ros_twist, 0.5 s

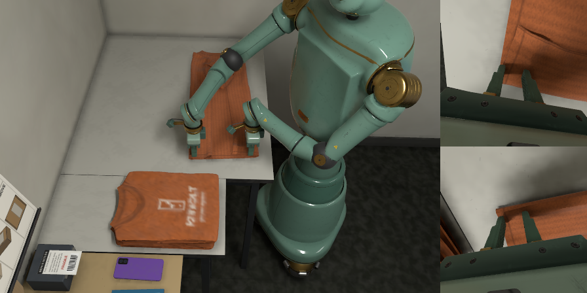R 508 -168 25, 0 0 -100, -41 -91 0, 32. L 312 -75 26, 0 0 -100, -41 -91 0, 32. Base. Camera 927 794 1255, -32 -57 -76, -88 47 2

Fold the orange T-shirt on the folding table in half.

right_twist: {linear: {x: 0.001, y: 0.000, z: -0.007}, angular: {x: 0.00, y: 0.00, z: 0.00}}
right_gripper: {position: 0.032}
left_twist: {linear: {x: 0.002, y: 0.000, z: -0.007}, angular: {x: 0.00, y: 0.00, z: 0.00}}
left_gripper: {position: 0.032}
cmd_vel: {linear: {x: 0.000, y: 0.000}, angular: {z: 0.000}}
